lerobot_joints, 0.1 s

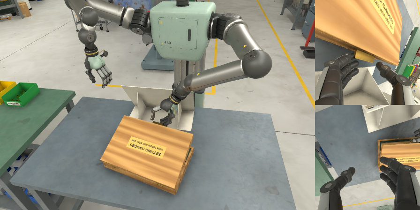R joints 140 60 -129 126 -82 22 62, 418 -326 379, 0 0 -100, 6 100 0, 60, tips 0 -39 145, 23 38 147, 0 38 147, -23 38 146. L joints 89 28 -126 128 -22 -35 -80, 379 -39 164, 24 -53 -81, 33 -74 59, 42, tips 0 30 145, 23 -28 147, 0 -29 147, -23 -29 147. Torso joints 909. Base. Camera 1157 325 919, -72 -33 -61, -37 93 -7
{"right_j1.pos": 140.5, "right_j2.pos": 60.0, "right_j3.pos": -129.2, "right_j4.pos": 126.1, "right_j5.pos": -81.9, "right_j6.pos": 22.2, "right_j7.pos": 62.5, "right_grip.pos": 47, "right_thumb_x.pos": 0.0, "right_thumb_y.pos": -39.5, "right_thumb_z.pos": 145.0, "right_index_x.pos": 23.0, "right_index_y.pos": 37.8, "right_index_z.pos": 146.7, "right_middle_x.pos": 0.0, "right_middle_y.pos": 37.9, "right_middle_z.pos": 146.7, "right_ring_x.pos": -23.0, "right_ring_y.pos": 37.9, "right_ring_z.pos": 146.4, "left_j1.pos": 89.1, "left_j2.pos": 27.6, "left_j3.pos": -126.0, "left_j4.pos": 128.1, "left_j5.pos": -21.8, "left_j6.pos": -34.8, "left_j7.pos": -80.5, "left_grip.pos": 33, "left_thumb_x.pos": 0.0, "left_thumb_y.pos": 30.4, "left_thumb_z.pos": 144.9, "left_index_x.pos": 23.0, "left_index_y.pos": -28.1, "left_index_z.pos": 146.5, "left_middle_x.pos": 0.0, "left_middle_y.pos": -28.8, "left_middle_z.pos": 146.8, "left_ring_x.pos": -23.0, "left_ring_y.pos": -28.7, "left_ring_z.pos": 146.9, "t1.pos": 908.8, "forward.pos": 0.0, "left.pos": 0.0, "turn_left.pos": 0.0}

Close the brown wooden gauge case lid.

{"right_j1.pos": 140.9, "right_j2.pos": 59.8, "right_j3.pos": -129.0, "right_j4.pos": 125.9, "right_j5.pos": -82.3, "right_j6.pos": 22.8, "right_j7.pos": 62.3, "right_grip.pos": 48, "right_thumb_x.pos": 0.0, "right_thumb_y.pos": -39.9, "right_thumb_z.pos": 145.0, "right_index_x.pos": 23.0, "right_index_y.pos": 38.1, "right_index_z.pos": 146.7, "right_middle_x.pos": 0.0, "right_middle_y.pos": 38.2, "right_middle_z.pos": 146.7, "right_ring_x.pos": -23.0, "right_ring_y.pos": 38.2, "right_ring_z.pos": 146.4, "left_j1.pos": 86.3, "left_j2.pos": 30.3, "left_j3.pos": -125.0, "left_j4.pos": 126.5, "left_j5.pos": -20.9, "left_j6.pos": -29.9, "left_j7.pos": -90.3, "left_grip.pos": 33, "left_thumb_x.pos": 0.0, "left_thumb_y.pos": 30.3, "left_thumb_z.pos": 144.9, "left_index_x.pos": 23.0, "left_index_y.pos": -24.8, "left_index_z.pos": 146.1, "left_middle_x.pos": 0.0, "left_middle_y.pos": -28.9, "left_middle_z.pos": 146.8, "left_ring_x.pos": -23.0, "left_ring_y.pos": -28.8, "left_ring_z.pos": 146.8, "t1.pos": 904.5, "forward.pos": 0.1, "left.pos": 0.1, "turn_left.pos": 0.0}
